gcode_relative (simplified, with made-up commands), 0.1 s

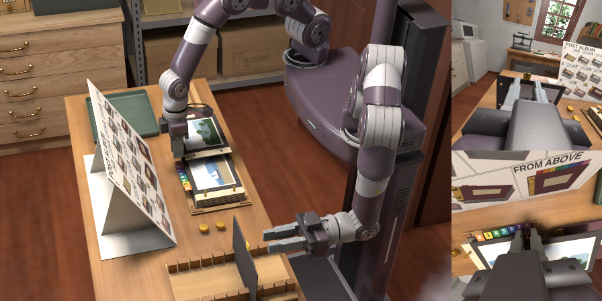R 481 -87 934, 0 0 -100, -6 -100 0, 18. L 393 390 1018, 100 -7 -1, -6 -100 1, 28. Base. Camera 842 1343 2129, -26 -73 -63, -95 32 2

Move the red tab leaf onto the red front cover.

T1 G91 G1 X-1.2 Y-13.8 Z-0.1 A0.0 B0.0 C0.0 S9.9
